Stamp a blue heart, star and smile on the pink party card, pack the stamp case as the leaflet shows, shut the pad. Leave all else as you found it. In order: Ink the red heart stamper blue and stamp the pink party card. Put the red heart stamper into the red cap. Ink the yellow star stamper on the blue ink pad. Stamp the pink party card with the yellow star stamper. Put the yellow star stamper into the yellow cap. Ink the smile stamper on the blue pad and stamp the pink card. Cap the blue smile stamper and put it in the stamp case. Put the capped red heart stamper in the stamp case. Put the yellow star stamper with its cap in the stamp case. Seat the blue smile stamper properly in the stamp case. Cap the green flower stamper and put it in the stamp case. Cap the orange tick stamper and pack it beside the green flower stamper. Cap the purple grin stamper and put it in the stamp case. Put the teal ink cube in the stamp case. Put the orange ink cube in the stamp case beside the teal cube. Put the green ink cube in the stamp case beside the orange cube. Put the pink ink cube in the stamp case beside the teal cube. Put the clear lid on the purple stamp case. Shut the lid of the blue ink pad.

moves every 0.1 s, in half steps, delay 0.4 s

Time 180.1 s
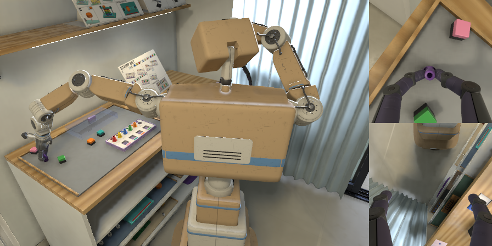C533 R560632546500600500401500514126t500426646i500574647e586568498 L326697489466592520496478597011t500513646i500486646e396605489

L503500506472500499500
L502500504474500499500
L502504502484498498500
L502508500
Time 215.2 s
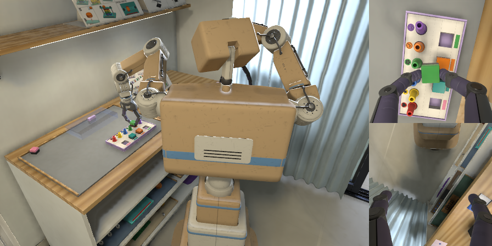C533 R560632546500600500401500514126t500426646i500574647e586568497 L431685547507599515590500456024t500521645i500480646e470586531

L508496501
L502496498502500498500
hold
L500500496502500500500
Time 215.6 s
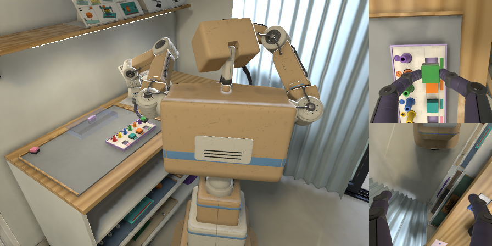C533 R560632546500600500401500514126t500426646i500574647e586568497 L440685554509599514584500446024t500521645i500480646e477586530

L503514494514500503500
L503528494524498504500
L501532494522498504500
L499532494516500504500
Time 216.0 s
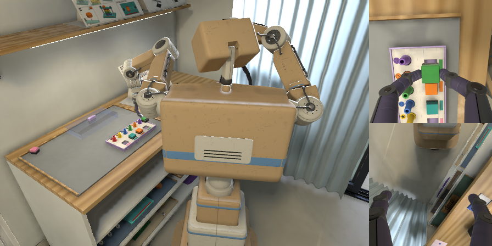C533 R560632546500600500401500514126t500426646i500574647e586568497 L440685554510598515584500446024t500521645i500480646e477586531

L501522494510500503500
L502514496
L502506496
L503500494
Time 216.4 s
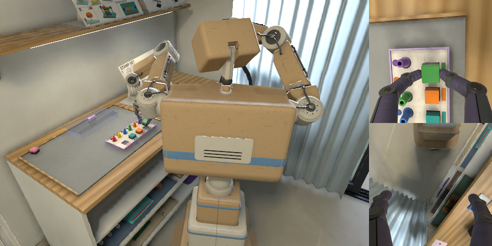C533 R560632546500600500401500514126t500426646i500574647e586568497 L440692553507595529584510447024t500521645i500480646e477591533

L503498494496500500500
L500498496492500499500
L500498500486500499500
L500500502482500496500
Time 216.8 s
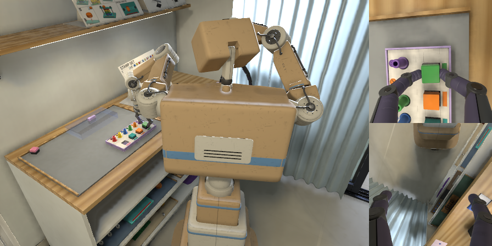C533 R560632546500600500401500514126t500426646i500574647e586568497 L440695553506595531584512448024t500521645i500480646e477593533

L502502504482500496500
L502504504486500497500
L500506500
L500508500498500500500
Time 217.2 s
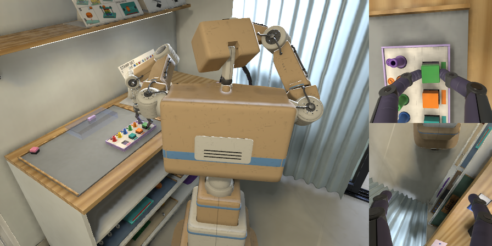C533 R560632546500600500401500514126t500426646i500574647e586568497 L440695553508598520584504447024t500521645i500480646e477594533

hold
L502500498
hold
hold
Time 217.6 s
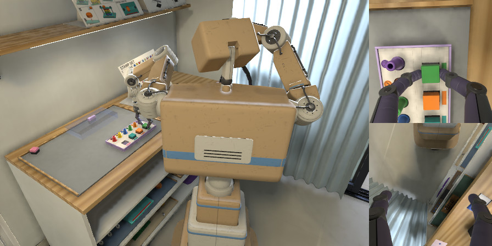C533 R560632546500600500401500514126t500426646i500574647e586568497 L440697554509598515584500446024t500521645i500480646e475596534

L500496498
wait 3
L502498498t500490497i500514495
Lt500498499i500503499
Lt500502500i500498500
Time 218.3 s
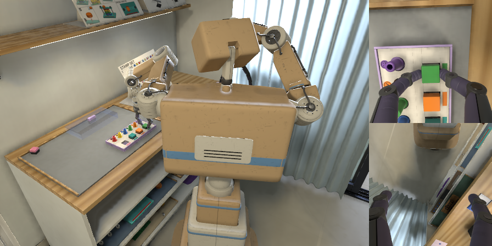C533 R560632546500600500401500514126t500426646i500574647e586568497 L440697554509598515584500446024t500521645i500480646e475596534

Lt500504500i500497500
hold
Li500498500
L502492496
L502482496i500498500
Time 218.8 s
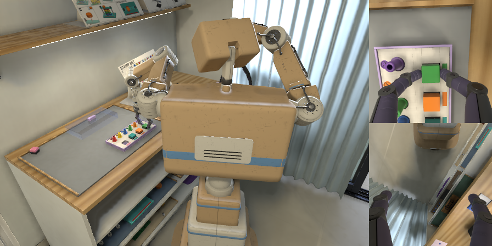C533 R560632546500600500401500514126t500426646i500574647e586568497 L440697554509598515584500446029t500524645i500478646e475596534

L498470498i500498500
L492460495500498500500
L481460492502492500500i500498500
L459472486504480500500
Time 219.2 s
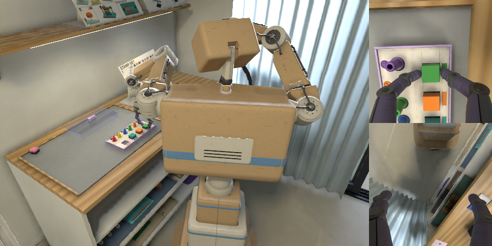C533 R560632546500600500401500514126t500426646i500574647e586568497 L440696554509598515584500446032t500525645i500477646e476595534

L440484480506470503500t500501501
L430492477506464503500
L426494474506464503500t500502500i500499500
L429494471506464505500t500501500e450496499
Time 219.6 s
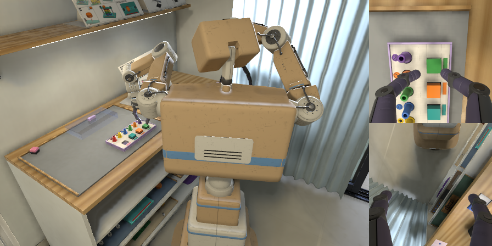C533 R560632546500600500401500514126t500426646i500574647e586568497 L433689552507598518590502456034t500525646i500475646e473590533

L431494467506464505500t500501500
L433494463506464505500
L434494459506464505500t500501500i500499501
L436494457506466503500
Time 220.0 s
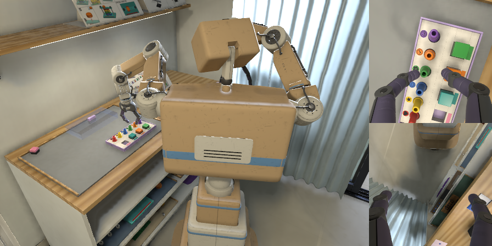C533 R560632546500600500401500514126t500426646i500574647e586568497 L419688548500597522598504478036t500527646i500474646e462589533

L438494455506466503500i500499500
L436494457508464505500
L436494459506464505500t500501500i500499500
L436494461506466503500e453500485
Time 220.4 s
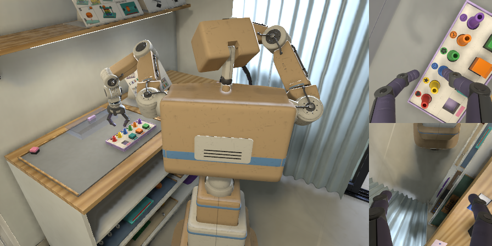C533 R560632546500600500401500514126t500426646i500574647e586568498 L404688540492596525600507505038t500528646i500473647e452589532

L435494463506466503500e455500483
L433494463506464505500i500499500e459506484
L431494463506464505500t500501500i500499500
L431494465508464505500
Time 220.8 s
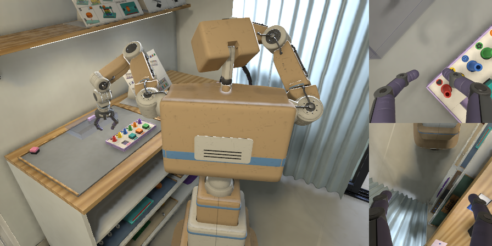C533 R560632546500600500401500514126t500426646i500574647e586568498 L389687531483595527594508532040t500529646i500472647e441589529

L429492467508464505500i500499500
L431492467506466505500
L431494465506464505500t500501500i500499500
L431494465506464505500
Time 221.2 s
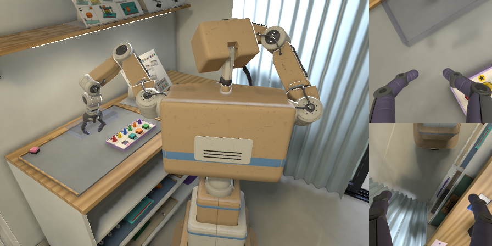C533 R560632546500600500401500514126t500426646i500574647e586568497 L373687524474593525582508557041t500529646i500471647e431590525

L433494467506466505500t500501500i500499500
L433494467506466505500
L431494465508464505500t500501500i500499500e463508472
L431494465508464505500e463506468
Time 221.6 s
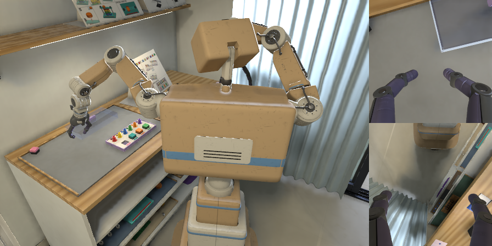C533 R560632546500600500401500514126t500426646i500574647e586568497 L357686516466592521564507577043t500530646i500471647e423592520

L433492467506464505500t500501500i500499500
L433492467506466505500
L437494469506468505500
L448496475506472503500
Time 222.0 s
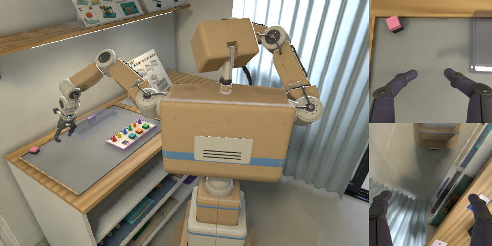C533 R560632546500600500401500514126t500426646i500574647e586568498 L340685508458590514538503593045t500531646i500470647e415594514

L464494480504480502500
L483494488
L498496496500498502500
hold
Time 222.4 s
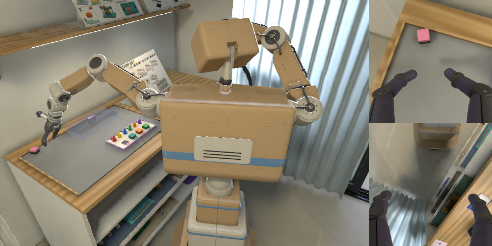C533 R560632546500600500401500514126t500426646i500574647e586568497 L326685502454589507515500599045t500532646i500469647e408597507

hold
B500503500
B501513501
B502525501
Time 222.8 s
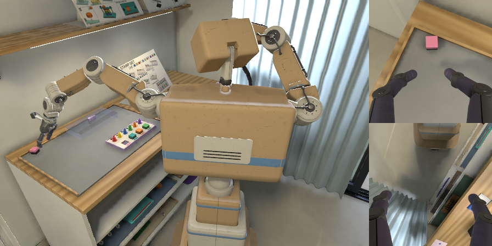C533 R560632546500600500401500514126t500426646i500574647e586568498 L325685502454588506513500599046t500532646i500469647e407597506

B503532501
B503530502
B502519501
hold
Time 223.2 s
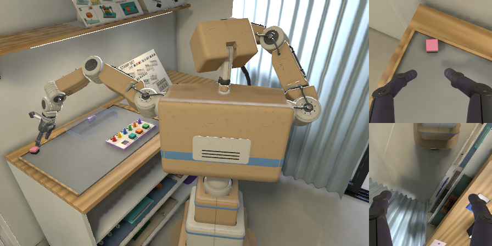C533 R555632547500600500401500514126t500426646i500574647e580568499 L320684503453588506513500599046t500532646i500469647e401598507

hold
hold
hold
hold
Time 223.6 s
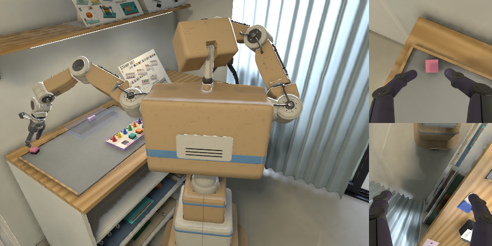C533 R546632550500600500401500514126t500426646i500574647e573568501 L311685504453588506513500599046t500532646i500469647e393597509

hold
hold
hold
hold
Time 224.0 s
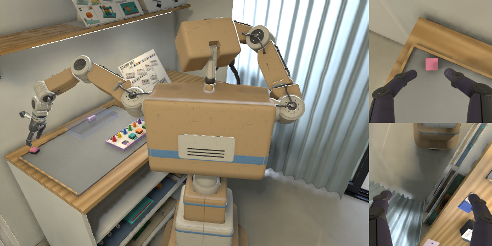C533 R545632550500600500401500514126t500426646i500574647e572568501 L311685504454588506513500599046t500532646i500469647e393597509

L500500498
L490514499
L482532502
L479544504
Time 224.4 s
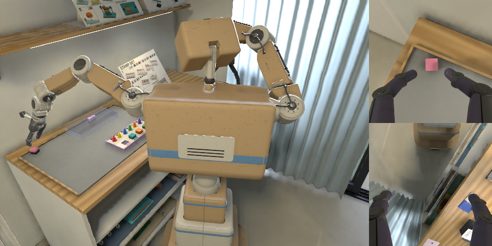C533 R546632550500600500401500514126t500426646i500574647e572568501 L311685504453588506513500599046t500532646i500469647e393597509

L481550504
L490540501
L500526498
L504512496
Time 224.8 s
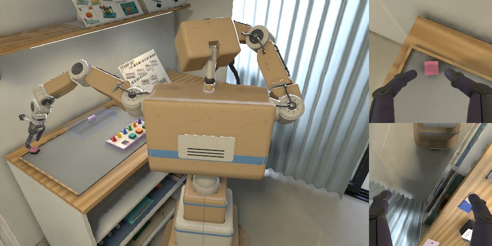C533 R545632550500600500401500514126t500426646i500574647e572568501 L307693505454589506513500599046t500532646i500469647e389603506

hold
L502496498500502500500
Lt500495500i500505500
hold
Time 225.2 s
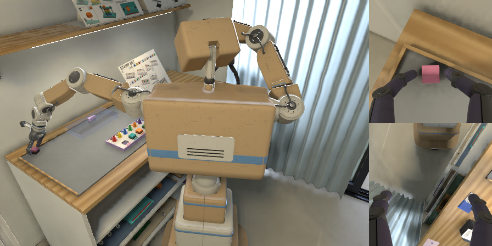C533 R546632550500600500401500514126t500426646i500574647e572568501 L306699505453588506513500599046t500532646i500469647e387608504

Lt500495500i500505500
Lt500495500i500505500
Lt500495500i500505500
Lt500495500i500505500
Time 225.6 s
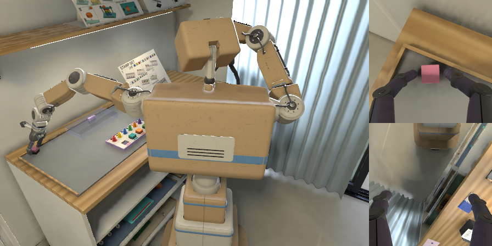C533 R545632550500600500401500514126t500426646i500574647e572568501 L306699506454588506514500599039t500528646i500472647e387608504

Lt500495500i500505500
Lt500499500i500501500
Lt500494498i500510497
Lt500488495i500519493
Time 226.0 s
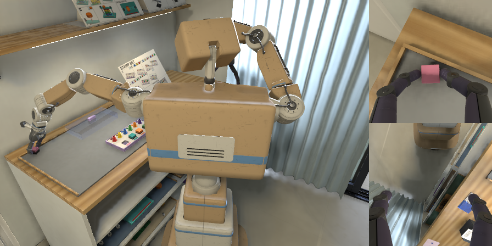C533 R546632550500600500401500514126t500426646i500574647e572568501 L306699506454588506514500599027t500522647i500478647e387608504

Lt500483493i500525489
Li500524490
Lt500484494i500525490
Li500524490
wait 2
L504474496
